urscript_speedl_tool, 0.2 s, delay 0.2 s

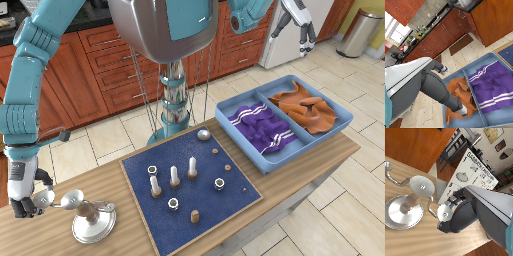R -385 554 227, -2 100 -1, -7 -1 -100, 47, tips 15 15 124, 23 76 125, 6 77 125. L 316 341 659, 0 100 0, -70 0 72, 96, tips 15 12 123, 21 -106 124, 4 -106 125. Base. Camera 713, 1 75 66, 100 -2 0

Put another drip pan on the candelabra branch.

speedl(in_tool([0.000, 0.000, 0.000, 0.00, 0.00, 0.00]), a=5) # right
rq_move(124) # right
set_thumb([-0.002, -0.017, 0.000]) # right
set_index([0.000, 0.013, 0.000]) # right
set_middle([0.000, 0.016, 0.001]) # right
speedl(in_tool([0.000, 0.000, 0.000, 0.00, 0.00, 0.00]), a=5) # left
rq_move(0) # left
set_thumb([0.000, 0.000, 0.000]) # left
set_index([0.000, 0.000, 0.000]) # left
set_middle([0.000, 0.000, 0.000]) # left
set_base([0.000, 0.000, 0.00])
